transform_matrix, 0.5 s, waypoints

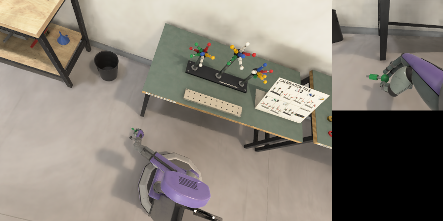R 381 508 104, 26 50 -83, 93 -37 7, 20, tips 15 29 122, 24 65 123, 6 63 125, -8 30 71, -17 31 63. Base. Camera -55 433 1960, 38 -7 -92, 32 -93 20
matrix: 0.271 0.927 0.260 0.381 0.783 -0.369 0.501 0.508 0.560 0.068 -0.826 0.104; gripper: 0.020; thumb: 0.015 0.029 0.122; index: 0.024 0.065 0.123; middle: 0.006 0.063 0.125; ring: -0.008 0.030 0.071; little: -0.017 0.031 0.063
base: 0.000 0.000 0.000

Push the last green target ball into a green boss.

matrix: 0.271 0.927 0.260 0.381 0.783 -0.369 0.501 0.508 0.560 0.068 -0.826 0.234; gripper: 0.005; thumb: 0.015 0.034 0.121; middle: 0.006 0.057 0.123; ring: -0.009 0.030 0.070; little: -0.016 0.031 0.064
